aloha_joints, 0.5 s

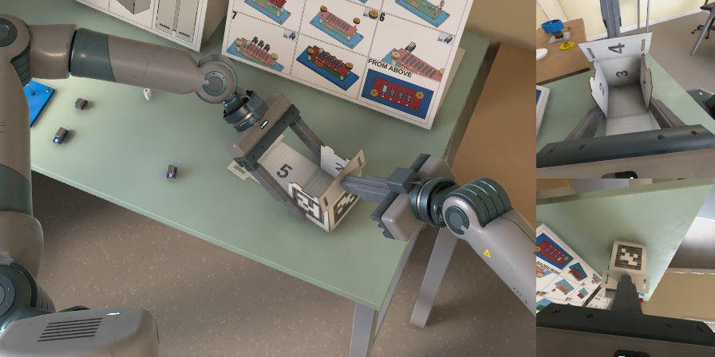R joints 92 39 -90 112 -71 42 -24, 560 29 117, 1 77 -64, -100 1 -1, 0. L joints 90 53 -105 110 129 -37 121, 560 99 17, 0 -79 -62, -100 0 0, 92. Torso joints 558. Base. Camera 53 -283 1284, 33 32 -89, 62 -79 -5
[1.565, 0.918, -1.826, 1.914, 2.246, -0.654, 2.112, 0.72, 1.597, 0.678, -1.574, 1.956, -1.235, 0.740, -0.423, 0.00, 0.558, 0.000, 0.000, 0.000]

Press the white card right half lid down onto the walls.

[1.562, 0.916, -1.830, 1.911, 2.241, -0.650, 2.112, 0.70, 1.603, 0.647, -1.584, 1.954, -1.261, 0.726, -0.386, 0.00, 0.560, 0.000, 0.000, 0.000]
